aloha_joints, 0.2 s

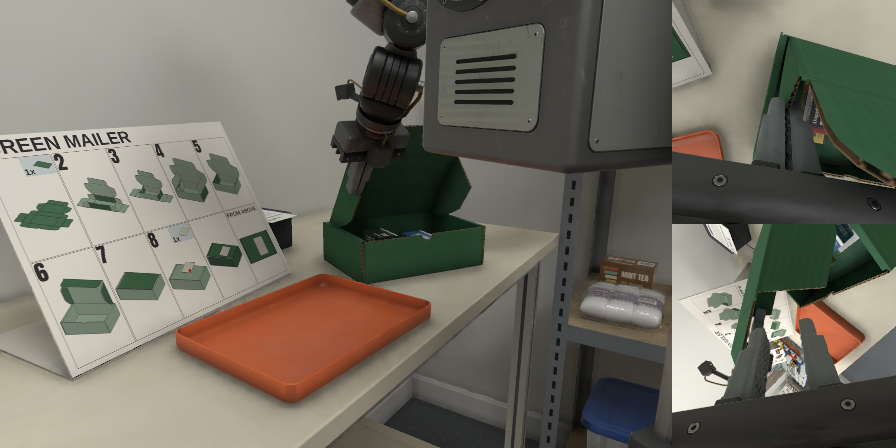R joints 91 65 -106 119 -23 16 3, 484 -201 217, 19 82 -54, -48 -40 -78, 26. L joints 109 -2 -121 121 -71 -29 34, 502 59 161, 56 -1 -83, 2 -100 2, 2. Torso joints 804. Base. Camera -294 458 308, 89 -40 -23, -42 -91 -1
[1.896, -0.031, -2.113, 2.118, -1.241, -0.509, 0.596, 0.02, 1.590, 1.135, -1.858, 2.078, -0.398, 0.276, 0.045, 0.24, 0.804, 0.000, 0.000, 0.000]

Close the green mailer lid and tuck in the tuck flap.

[1.893, -0.027, -2.113, 2.117, -1.237, -0.510, 0.591, 0.00, 1.444, 1.126, -1.808, 1.933, -0.212, 0.558, 0.218, 0.24, 0.804, 0.000, 0.000, 0.000]
